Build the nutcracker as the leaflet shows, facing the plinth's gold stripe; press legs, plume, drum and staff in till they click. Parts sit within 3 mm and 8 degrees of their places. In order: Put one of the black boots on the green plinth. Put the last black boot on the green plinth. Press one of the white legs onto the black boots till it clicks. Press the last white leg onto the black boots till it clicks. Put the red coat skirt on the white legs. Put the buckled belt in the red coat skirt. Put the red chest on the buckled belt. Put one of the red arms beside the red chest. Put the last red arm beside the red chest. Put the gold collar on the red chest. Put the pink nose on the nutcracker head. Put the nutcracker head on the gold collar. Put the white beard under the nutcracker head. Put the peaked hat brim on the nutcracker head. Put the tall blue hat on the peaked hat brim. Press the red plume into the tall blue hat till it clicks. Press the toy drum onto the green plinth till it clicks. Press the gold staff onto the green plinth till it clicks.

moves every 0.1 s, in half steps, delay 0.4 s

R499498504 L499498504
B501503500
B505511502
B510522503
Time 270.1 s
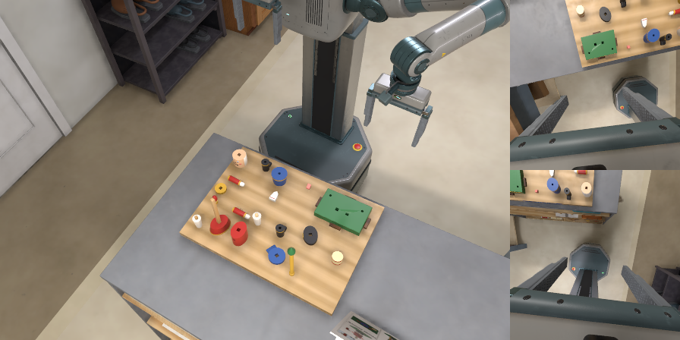C555 R483735540500600500417500556128e411654586 L570748447500600499418501558128e641673494

R505500495 L505502495 B515532505
B520541506
B523548508
B525554508
R503498504 B526557509
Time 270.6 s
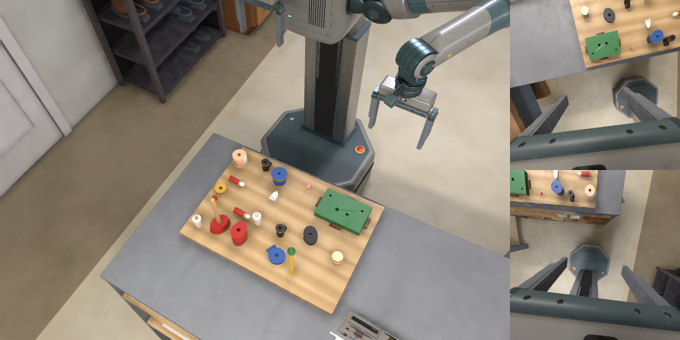C555 R486734535501600499417501556128e414654581 L574747442501600498418502557128e645673490

B527558509
B527557509
B526554508
B523550507
B520543507
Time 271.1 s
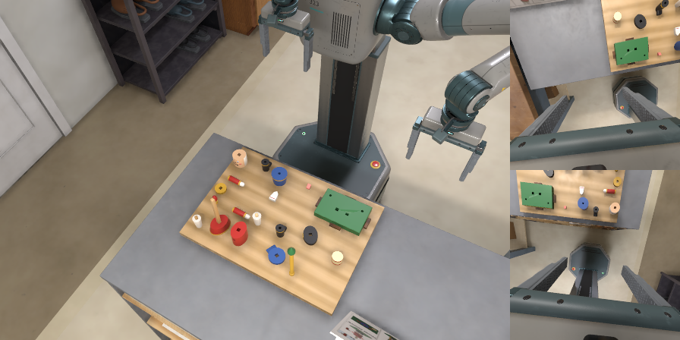C555 R505735505500600500415500553128e430654551 L596748415500600499416501555128e663673467

B516534506
B511525504
B506514502
hold
hold
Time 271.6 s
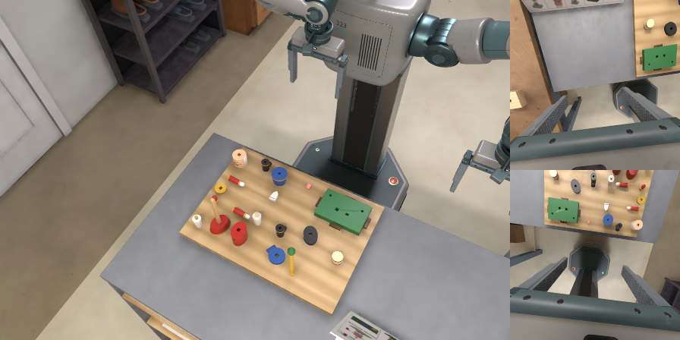C555 R524735478500600500414500551128e448654521 L618749390500600499415501552128e684673444

hold
hold
hold
hold
hold
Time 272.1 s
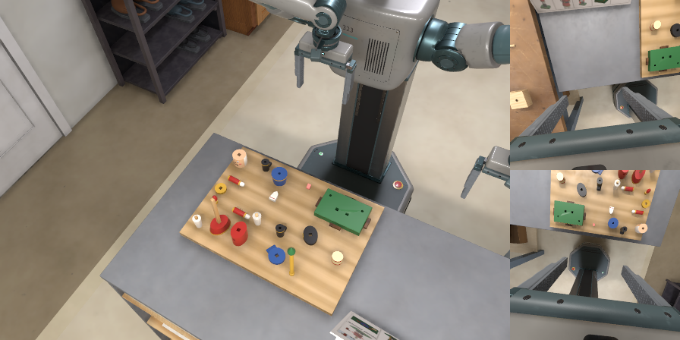C555 R527735474500600500414500550128e452654514 L621748387501600499414501552128e689672439

hold
hold
R499494504 L501492504
R500484502e501488496 L500484502e497486496
R502470502e501472496 L500470502e497470496
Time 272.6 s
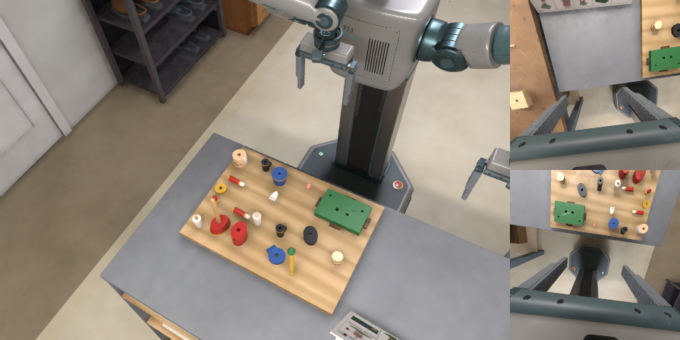C555 R528735473500600500414500550128e453654514 L622748386500600499414501552128e689673439

R500456502e501458496 L498454502e495456497
R499444504e500454498 L499444504e496448499
R499440504e500452500 L499438504e496446499
R499444504e500452498 L501442504e496448499
R498450502e499454496 L500448502e495450497
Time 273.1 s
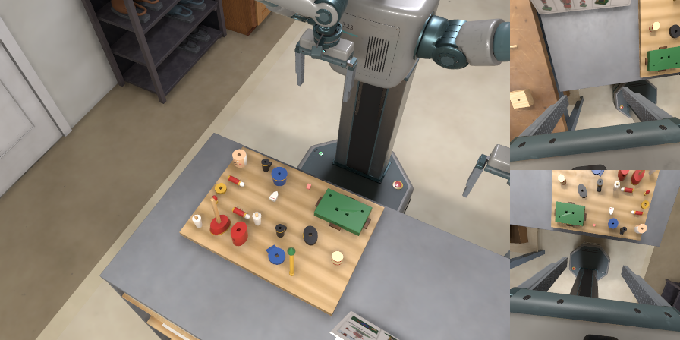C555 R528731473500600500414500550128e453652514 L621745386500600499414501552128e689670439

R498452502e499454496 L500450502e495450497
R498450502e499454496 L498450502e495450497
R499450504e502452498 L499448504e497450496
R499450504e502452498 L499448504e497450496
R499448504e502452498 L501446504e497450496
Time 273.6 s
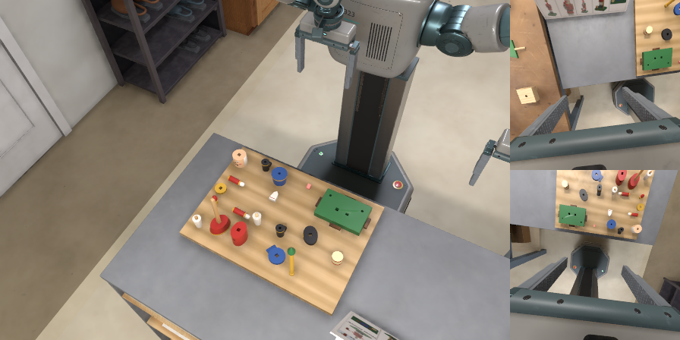C555 R527719473500600500414500550128e453640514 L621732386500600499414501552128e689659439

R501450504e499454496 L501448504e495450497
R501450504e499454496 L499450504e495450497
R499452504e499454496 L499450504e495450497
R498450502e499452496 L498448502e495450497
R498454502e499454496 L498452502e497452494
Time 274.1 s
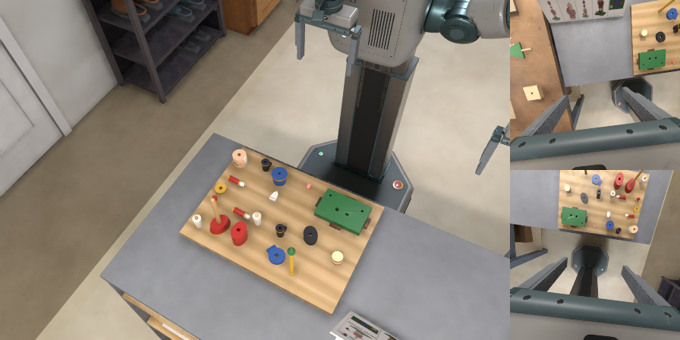C555 R527707473500600500414500550128e453629514 L621720386500600499414501552128e689647439

R501462504e501456492 L501462504e497456494
R501476504e499472492 L501478504
Re499488494
hold
R499498504 L499496504
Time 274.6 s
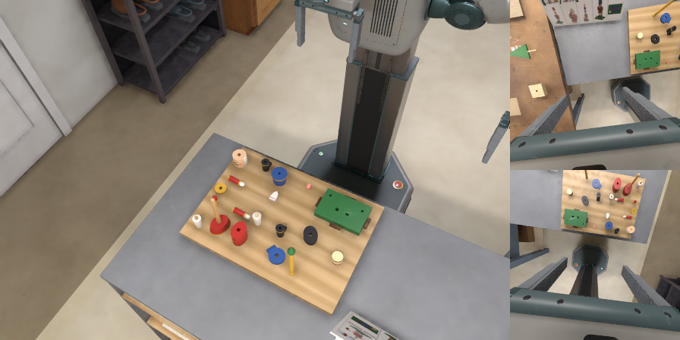C555 R527696473500600500414500550128e453618514 L621710386500600499414501552128e689636439

hold
hold
hold
hold
L502498502
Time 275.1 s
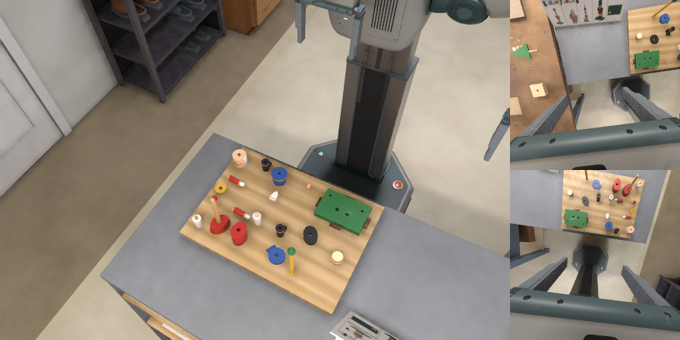C555 R527695473500600500414500550128e452614513 L621708386500600499414501552128e689632438

L504498501500498500500
L510500503500496502500
L514500502501496504500e511508506
L519504503499494504500e514508510
L522504501499492504500e516508512
L527508502499492504500e520514513
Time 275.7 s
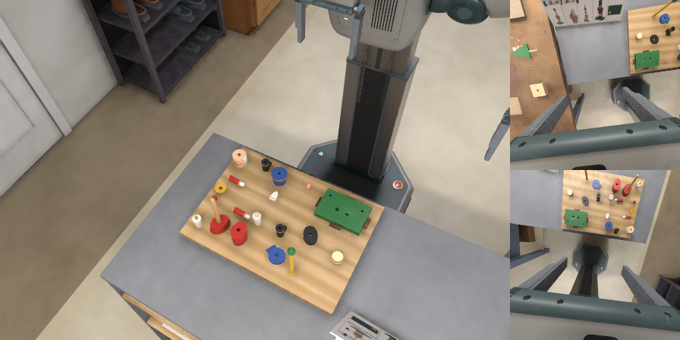C555 R527694473500600500414500550128e452614513 L622708386500600499414501551128e689632439

L529510502501492506500e522518513
L531512502501490508500e527522516
L533516501501488508500e529524518
L533520503499488508500e529528518
L531524504501490508500e531532518
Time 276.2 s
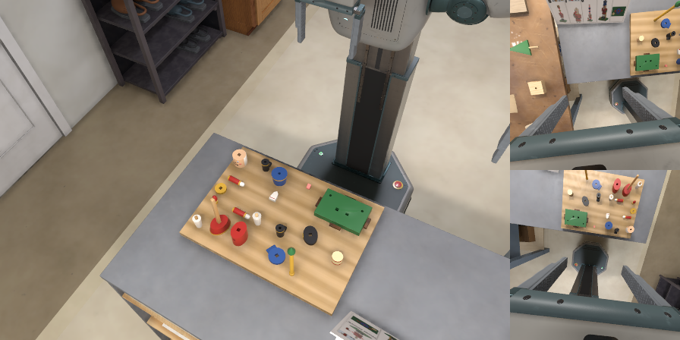C555 R527694473500600500414500550128e452614514 L626710386497600499412498547128e694635442

L529526506501490510500e531536518
L525532506502490512500e531540518
L521536507502490512500e528546514
L517540506504490512500
L511544506504490514500
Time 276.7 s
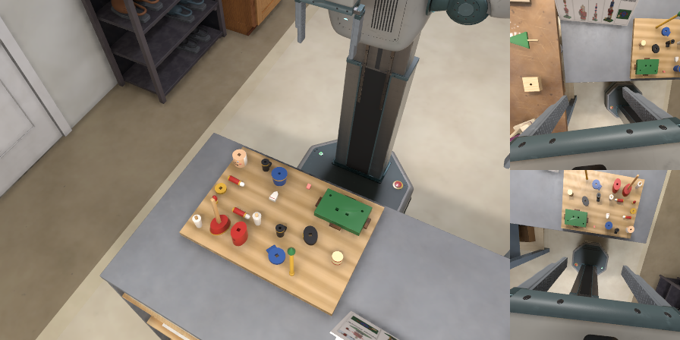C555 R528694473500600500414500550128e452614514 L634714386490599499408491539128e701642446

L503546508504492514500e523558505
L495548509504494514500e520566499
L487550508506496513500e515568494
L481552507506498513500e511568490
L473552508506498513500e506570487
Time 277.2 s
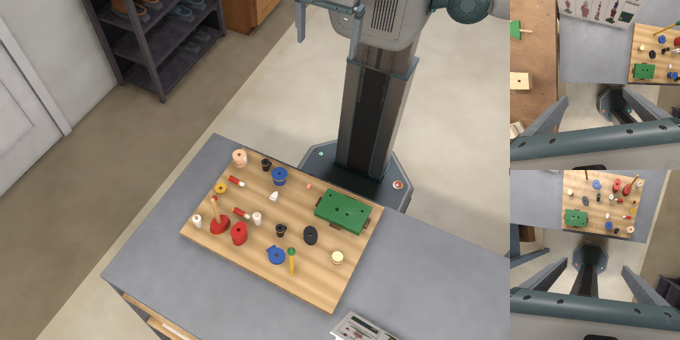C555 R527694473500600500414500550128e452614514 L639723386480598500407481531128e708652450

L465550507504500514500e502568484
L457548508504502514500e497564480
L451544507504504514500e492566473
L445542508504504512500e490560471
L440538507504506512500e483552468
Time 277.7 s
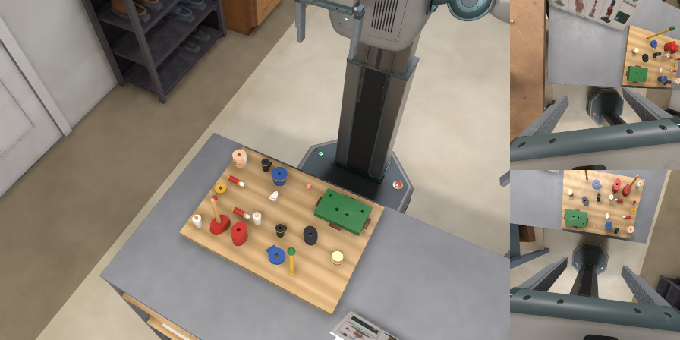C555 R527694473500600500414500550128e452614514 L636735387468595504409469527128e712667450

L438534507503508510500
L436530507503508508500
L436528507501508508500e474540461
Re501498496 L436524507501510506500e472530464
L438518507501510506500e472522462
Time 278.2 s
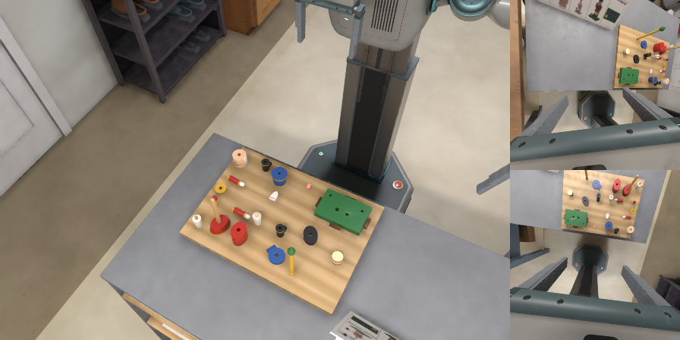C555 R527694473500600500414500550128e452614514 L624746388459591508413459528128e710680445

L438514507499510504500e468518460
L440512507499510504500e466516460
L447510508498510502500e469510464
L451508507498510500500e469508466
L454506507498510500500e469502466
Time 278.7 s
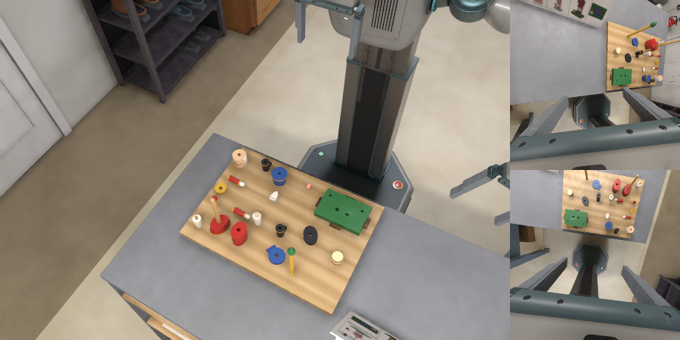C555 R527694473500600500414500550128e452614514 L610753389455588513418453533128e704688437

L460504506498508500500e471498470
L464502505498508500500e474498473
L470500504498506500500e476498477
L472500504498506498500e479496479
L478500503498506498500e481498483
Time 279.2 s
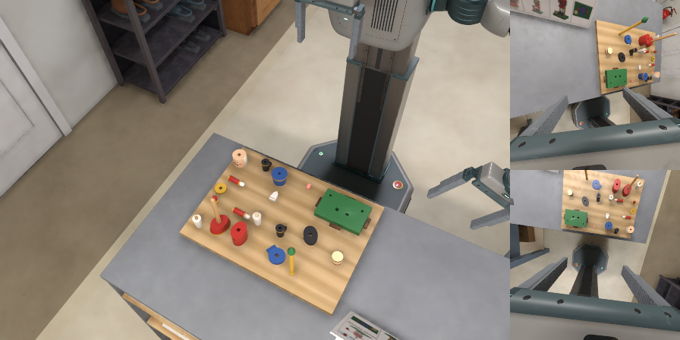C555 R527694473500600500414500550128e452614514 L598756390455588516422452541128e697690429

L480498503e484496484
L486498504498504500500
L490498503
L495498505
hold
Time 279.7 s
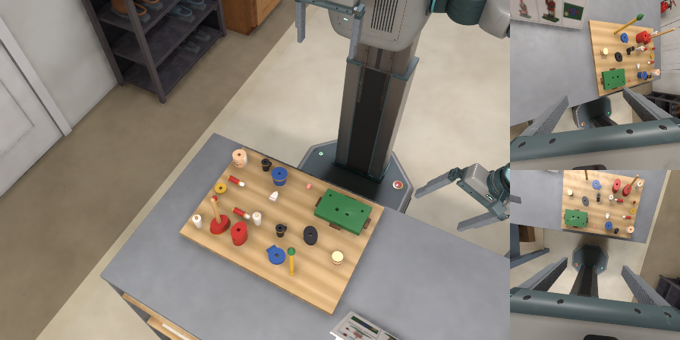C555 R527694473500600500414500550128e453614514 L591756390456588517424453545128e693689424

hold
L498498502
hold
hold
hold
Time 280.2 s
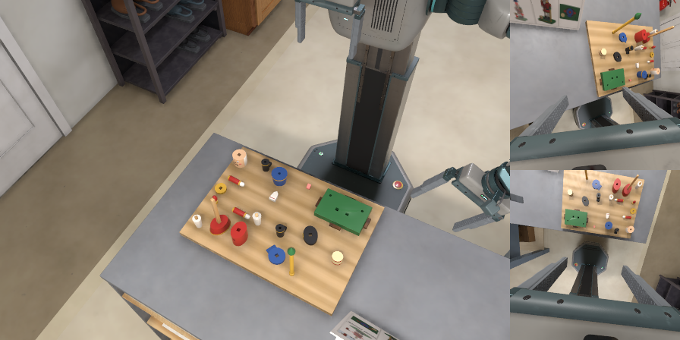C555 R527694473500600500414500550128e453614514 L589757390456588517425454547128e691689423

hold
L499496504
L499494506
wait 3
R495510497500498500460
R490524487500496500460
R482552472500492500460
R473574455500490500460e484552458
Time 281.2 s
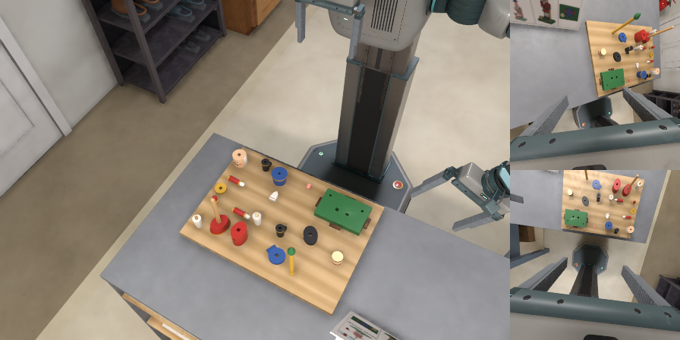C555 R527694473500600500414500550128e453614514 L589756390456588517425454547128e691689423

R465594442500488500460e483564450
R462602435498486500488e482572448
R464606432498484500500e482578446
R466608432498484500500e486580447
R466610432498484500500
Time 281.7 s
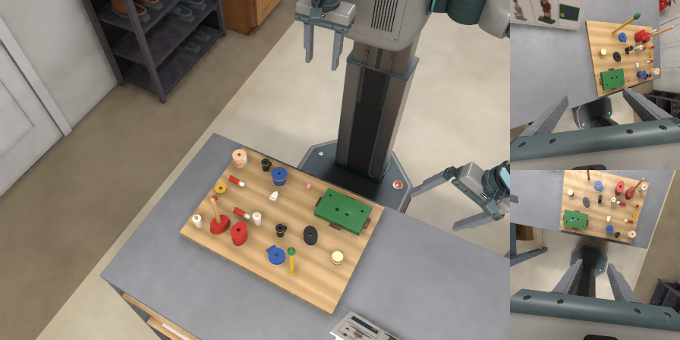C555 R524705467500600501411500546049e450620509 L589756390456588517425454547128e691689423

R464612434498484500500
R464612432498484500500
R466612430498484500500e500586456
R463610429496484501500e504582459
R459608429496484501500e507582463
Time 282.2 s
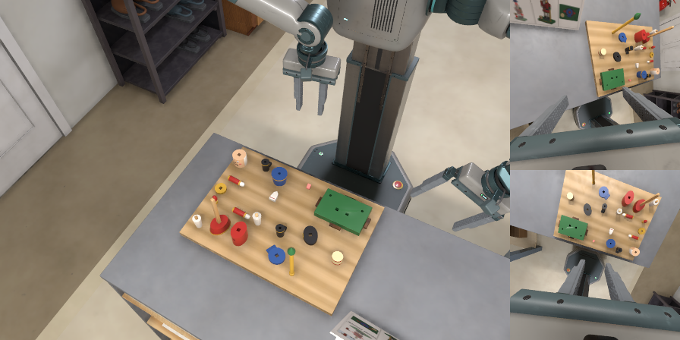C555 R516730451500600501406500534047e447637497 L589756390456588517425454547128e691689423

R457610429496484501500e505588467
R459610429498484500500e511590466
R461612429498484500500e515590467
R464612430498484500500e523590466
R464612430496484501500e528592468
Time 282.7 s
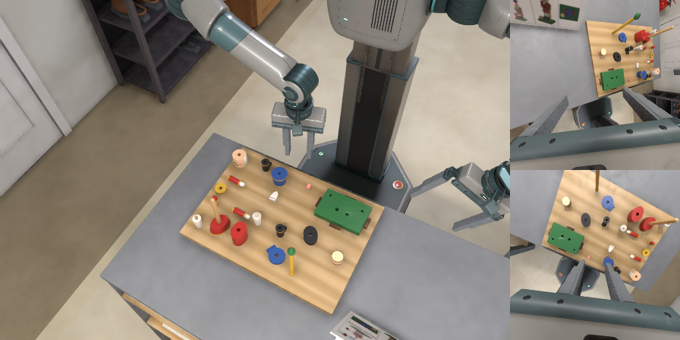C555 R508756434501600501402500522047e446657488 L589756390456588517425454547128e691688423

R466610432496484501500e534590469 Le495504497
R467604438496484501500
R468594444496486501500
R476570457496490501500
R484544470496494501500
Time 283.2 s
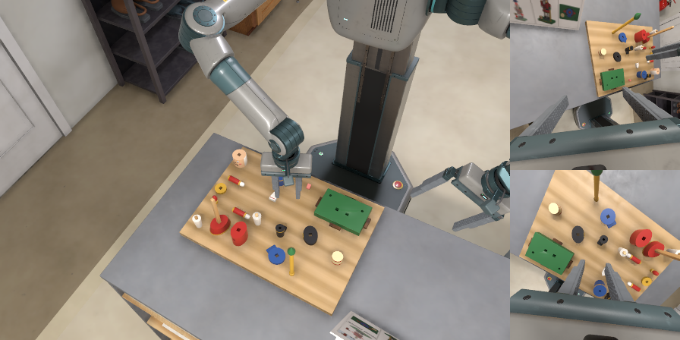C555 R499782418501600502400501509047e450677480 L589756390456588517425454547128e691689423

R491520483
R497506494498498502500
hold
hold
hold
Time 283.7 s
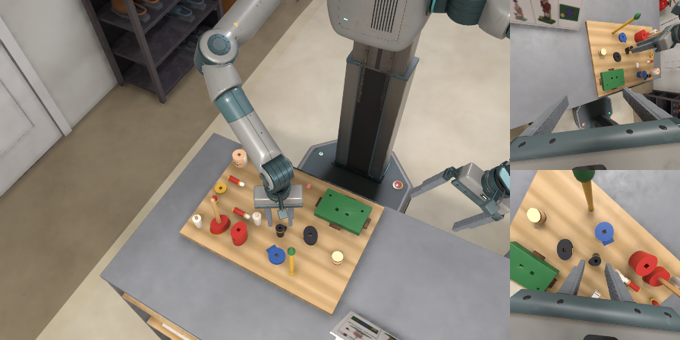C555 R494800407501600501400501501047e457694475 L589756390456588517425454547128e691689423

hold
hold
R499496504
hold
R499496504
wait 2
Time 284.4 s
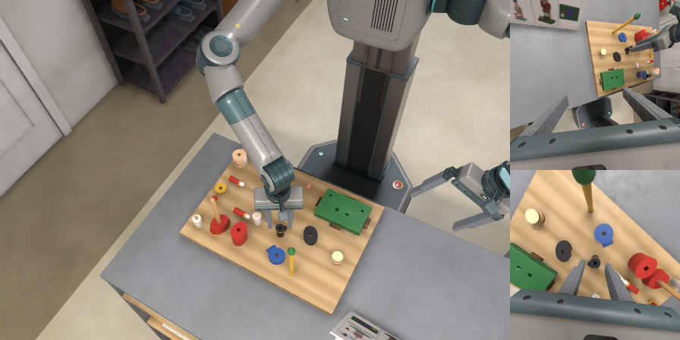C555 R494800407500600500400500500047e458694475 L589756390456588517425454547128e691689423

R500508502
R500520502500500498500
R500534502
R498540500
R498534500
R498522502
R498510502
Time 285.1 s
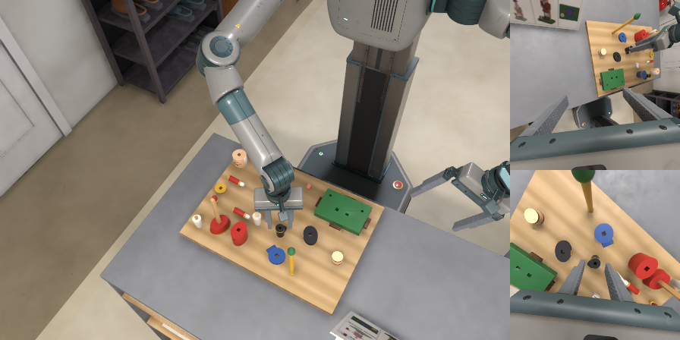C555 R494802407500600500400500500047e458696475 L589756390456588517425454547128e691689423

R501504504
hold
hold
hold
R498498502500500500460
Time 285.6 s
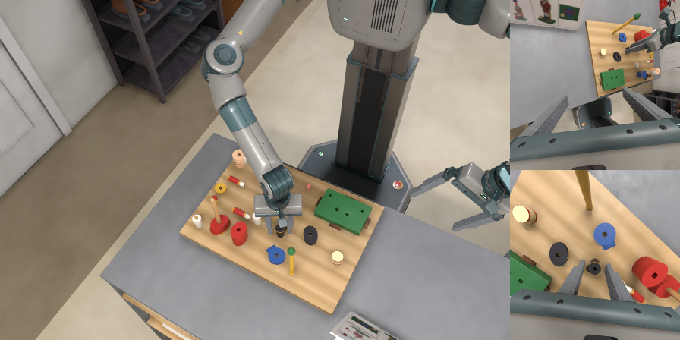C555 R493809406501600500400501500047e460701475 L589756390456588517425454547128e691689423

R498498502500500500460
R499498504500500500462
R501498504
hold
hold
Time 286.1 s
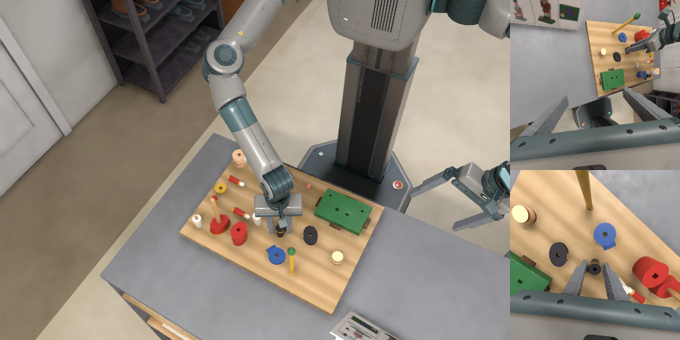C555 R493809406501600500400501500026e460701475 L589756390456588517425454547128e691689423

R500496502
R499492504
R499484504
R501468504
R507454503
R517442508
R534436513
R564436521500500500500
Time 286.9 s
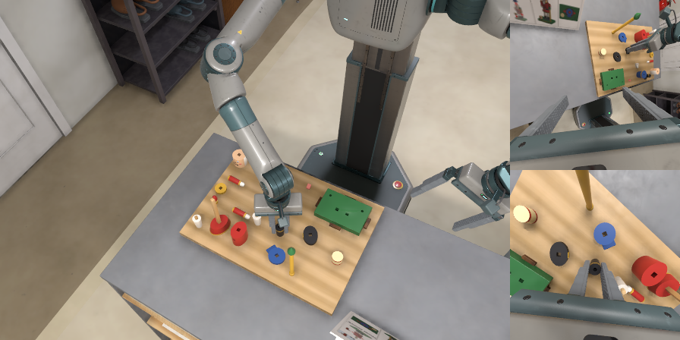C555 R493807406501600500400501500025e460700475 L589756390456588517425454547128e691689423

R593440527
R614454532500500502500e542464472
R624470535e557472463 Le493500495
R630492534
R630508532
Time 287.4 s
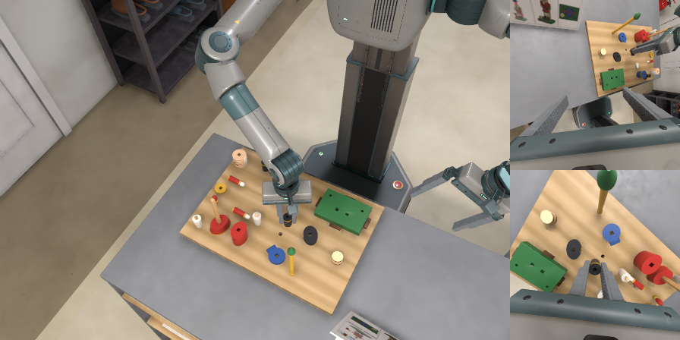C555 R502794408501600500400501500025e458691474 L589756390456588517425454547128e691689423

R621524529
R607530527
R578528521
R551520515
R525510508
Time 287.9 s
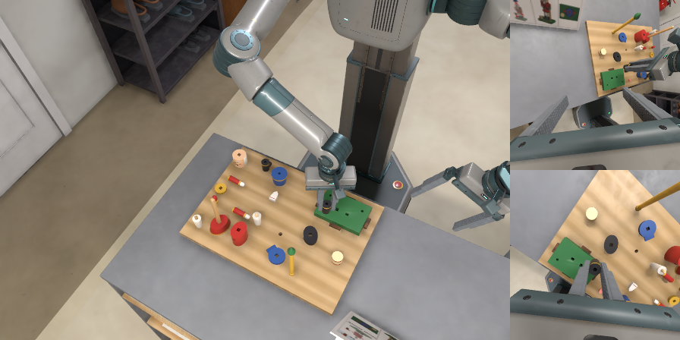C555 R531791415499600500400499500025e471686467 L589756390456588517425453547128e691689423

hold
hold
hold
hold
R500504502
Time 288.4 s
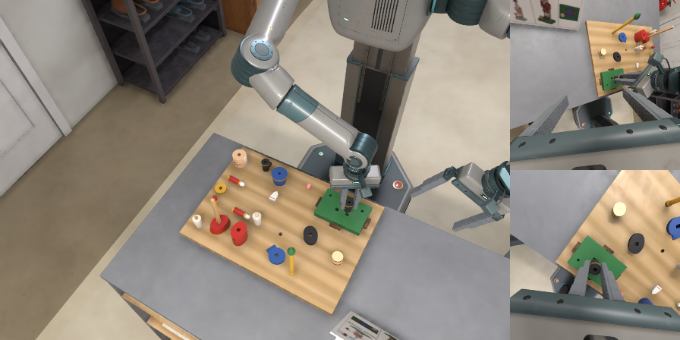C555 R545796419499600500400499500025e482690463 L589756390456588517425454547128e691689423

R500508502
R498514502
R498518502498498498500
R499518504
R499518504
R499516506
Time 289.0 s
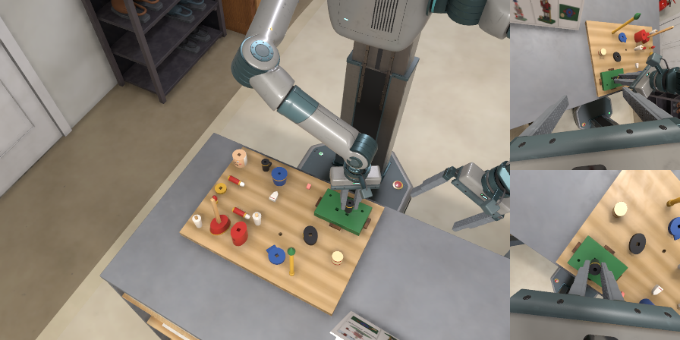C555 R545797419500600500400500500025e482691463 L589756390456588517425454547128e691689423

R501516504
R501512504
hold
R499502504
hold
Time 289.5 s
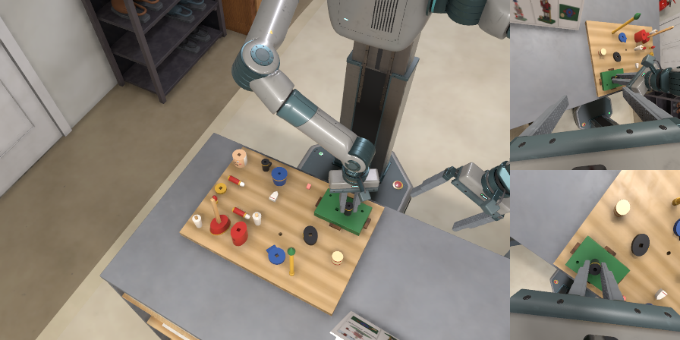C555 R545802419500600499400500499025e482694463 L589756390456588517425454547128e691689423

hold
R498498502
hold
hold
hold
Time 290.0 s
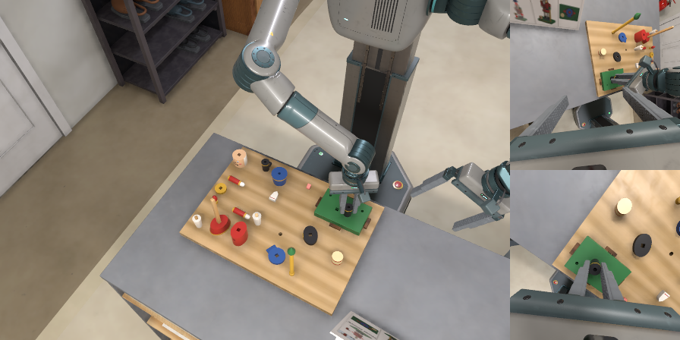C555 R545803419500600499400500499025e482696463 L589756390456588517425454547128e691688423

R501498504500500500522
hold
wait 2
R498496502
R501492504
R499484504
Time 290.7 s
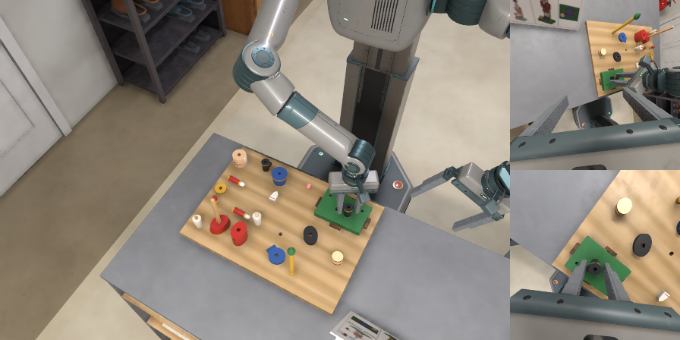C555 R545803419500600500400500499040e482696463 L589756390456588517425454547128e691689423

R497468507500502500500
R487454510500510500500
R471444522500526500500
R449442538500546500500
R425442551500566500500
R409450566500580500500
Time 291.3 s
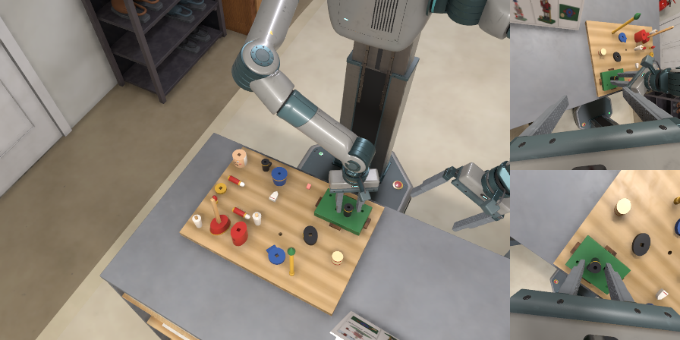C555 R545801419501600500400501500047e482694463 L589756390456588517425453547128e691689423

R400464579502584500500
R400484587502584498500e400472563
R398502592502580498500
R398518594502576500500
R401526595502574500500
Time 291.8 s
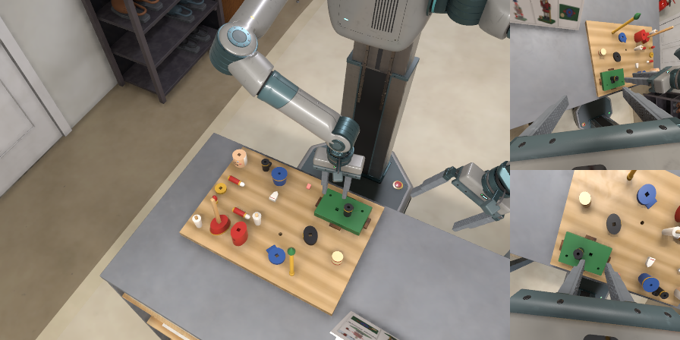C555 R532789427500600499407501538047e467683469 L589756390456588517425453547128e691689423

R400530593502576500500
R401532587502582500500e420524586
R407534580502586500500e428524587
R413536571502584500500
R424534562502574502500
